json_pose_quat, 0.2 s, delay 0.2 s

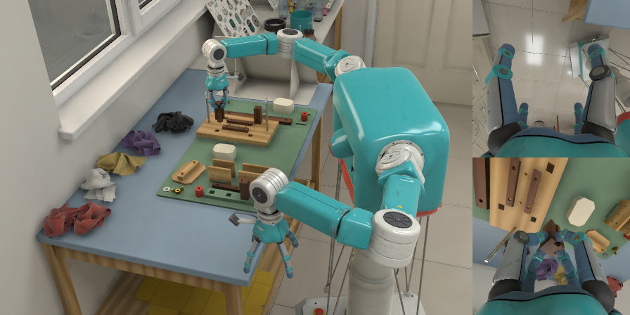R 498 -441 184, 0 0 -100, 70 72 0, 16, tips 0 -16 123, 14 0 122, 0 14 122, -17 0 122. L 384 397 219, 0 0 -100, 51 -86 0, 126, tips 0 73 123, 73 0 123, 0 -73 123, -73 0 123. Base. Camera 460 1419 1224, -1 -82 -57, -100 5 -6
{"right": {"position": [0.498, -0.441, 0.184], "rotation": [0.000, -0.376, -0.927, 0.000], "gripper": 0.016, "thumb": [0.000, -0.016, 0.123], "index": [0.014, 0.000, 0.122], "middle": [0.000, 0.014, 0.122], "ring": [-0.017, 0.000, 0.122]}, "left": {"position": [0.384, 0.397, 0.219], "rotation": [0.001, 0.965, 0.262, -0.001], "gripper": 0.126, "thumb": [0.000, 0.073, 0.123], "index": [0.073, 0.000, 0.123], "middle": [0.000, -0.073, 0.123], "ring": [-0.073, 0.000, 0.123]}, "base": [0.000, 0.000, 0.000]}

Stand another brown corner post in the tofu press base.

{"right": {"position": [0.490, -0.497, 0.182], "rotation": [-0.002, -0.265, -0.964, -0.003], "gripper": 0.001, "thumb": [-0.001, -0.001, 0.114], "index": [0.000, -0.007, 0.115], "middle": [-0.004, 0.008, 0.120], "ring": [0.004, -0.006, 0.110]}, "base": [0.000, 0.000, -0.001]}
